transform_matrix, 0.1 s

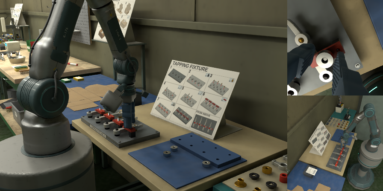R 391 44 68, 0 1 -100, -78 -62 -1, 35. Base. Camera -344 -984 560, 60 75 -28, 78 -63 -3
matrix: 0.620 -0.785 0.001 0.391 -0.785 -0.620 0.008 0.044 -0.006 -0.006 -1.000 0.068; gripper: 0.035
base: 0.000 0.000 0.000

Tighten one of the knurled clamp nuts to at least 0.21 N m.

matrix: 0.932 -0.362 0.002 0.398 -0.362 -0.932 0.001 0.041 0.001 -0.001 -1.000 0.067
